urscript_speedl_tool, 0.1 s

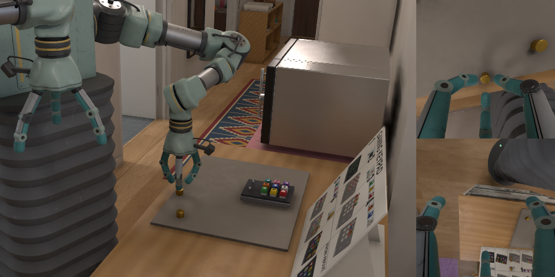R -263 371 893, 0 100 0, 65 0 76, 142, tips 0 -82 147, 71 41 147, -71 41 147. L -53 642 1238, 0 100 0, -2 0 -100, 33, tips 0 24 146, 21 -12 146, -21 -12 146. Base. Camera 690, 1 38 92, 100 -4 0

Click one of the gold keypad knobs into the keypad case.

speedl(in_tool([0.000, 0.000, 0.000, 0.00, 0.00, 0.00]), a=5) # right
rq_move(0) # right
set_thumb([0.000, 0.000, 0.000]) # right
set_index([0.000, 0.000, 0.000]) # right
set_middle([0.000, 0.000, 0.000]) # right
speedl(in_tool([0.004, -0.005, 0.029, 0.00, 0.00, 0.00]), a=5) # left
rq_move(196) # left
set_thumb([0.000, 0.000, 0.000]) # left
set_index([0.000, 0.000, 0.000]) # left
set_middle([0.000, 0.000, 0.000]) # left
set_base([0.000, 0.000, 0.00])
